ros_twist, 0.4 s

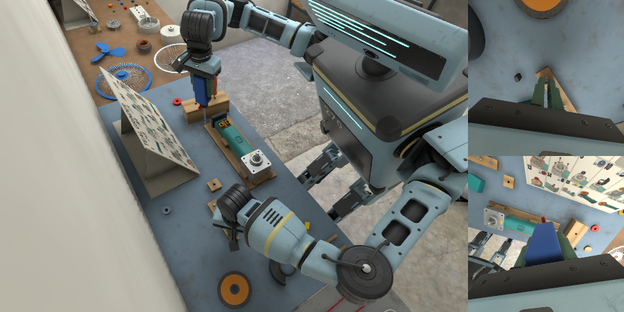R 469 -279 278, 0 0 -100, 64 -77 0, 42. L 522 107 38, 0 0 -100, 80 -60 0, 8. Base. Camera 662 385 861, -25 -54 -81, -92 39 3

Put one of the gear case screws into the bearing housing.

right_twist: {linear: {x: 0.000, y: 0.000, z: 0.000}, angular: {x: 0.00, y: 0.00, z: 0.00}}
right_gripper: {position: 0.032}
left_twist: {linear: {x: -0.019, y: -0.020, z: 0.087}, angular: {x: 0.00, y: 0.00, z: 0.00}}
left_gripper: {position: 0.006}
cmd_vel: {linear: {x: 0.000, y: 0.000}, angular: {z: 0.000}}
